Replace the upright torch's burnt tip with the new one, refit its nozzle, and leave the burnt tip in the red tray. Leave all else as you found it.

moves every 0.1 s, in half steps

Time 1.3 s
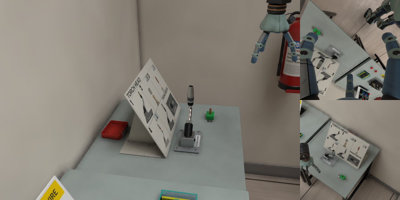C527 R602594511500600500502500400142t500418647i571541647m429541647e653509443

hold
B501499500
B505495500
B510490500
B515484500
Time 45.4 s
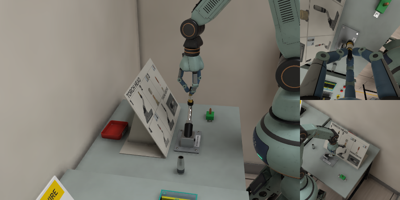C527 R534633527500600500595500469011t500487646i512507647m489506647e589511496

R500500500500484500500t500504500i496498500m505497500
R500500500500446500500t500499500i496497500m501499500
R500500500500404500500t500502499i497498498m504498498
R500500500500386500500t500506497i493495495m509496494
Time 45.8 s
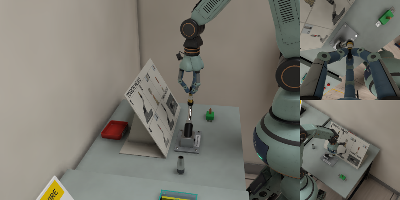C527 R534633527500600500600500509008t500487647i510506648m490505648e589511496

R500500500500382500500t500510495i490493492m513494492
R500500500500380500500
R500500500500380500500i490493494m511494494
R500498500500382500500t500508496
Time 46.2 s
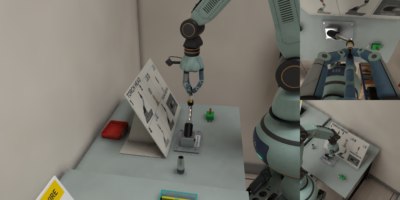C527 R534633527500600500555500583006t500489646i510506646m491505647e589511496

R500498500500380500500
R498498500500382500500
R500498500500382500500
R500498500500380500500
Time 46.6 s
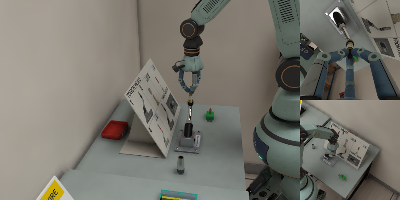C527 R534633527500600500468500595006t500489646i510506646m491505647e589511496

R500498500500382500500
R500498500500380500500
R500498500500382500500
R500500498500382500500
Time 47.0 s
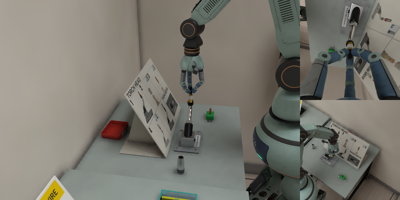C527 R534633527500600500406500535006t500489646i510506646m491505647e589511496

R500500498500380500500
R500498498500380500500m512495493
R500498498500382498500
R502498500500382498500
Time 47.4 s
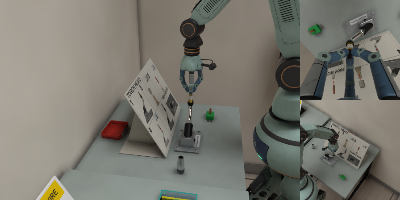C527 R533633527500600500415500448006t500489646i509506646m491505647e589511496

R502498500500382500500
R500498500500380500500
R500498500500380500500
R500498500500382500500
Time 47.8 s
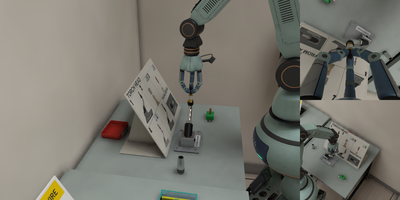C527 R533633527500600500488500401006t500489646i510506646m491505647e589511496

R502498500500382500500
R502498500500380500500
R502498500500390500500t500506497i493494495m509496495
R502498500500436500500t500502499i498498498m503499498
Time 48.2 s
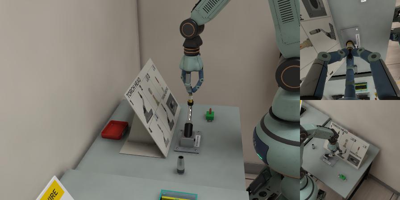C527 R533633527500600500568500427006t500489646i510506646m491505647e589511496

R500498500500494500500t500499500i501501500m499501500
R500500500500554500500t500497500i503502500m497502500
R500500500500598500500t500495500i504502500m496502500
R500500500500616500500t500496500i503502500
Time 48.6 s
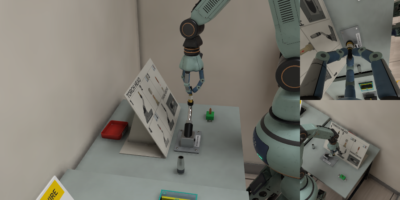C527 R534633527500600500542500409012t500486646i512507646m488507647e589511496

R500500500500618500500t500498500m497502500
R500500500500618500500
R500500500500618500500i501500500
R500500500500620500500
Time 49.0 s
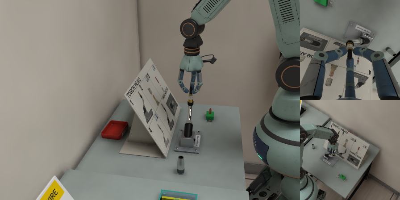C527 R534633527500600500456500410018t500483646i514508647m486509647e589511496

R500500500500620500500t500499500
R500500500500618500500
R500500500500618500500
R500500500500620500500
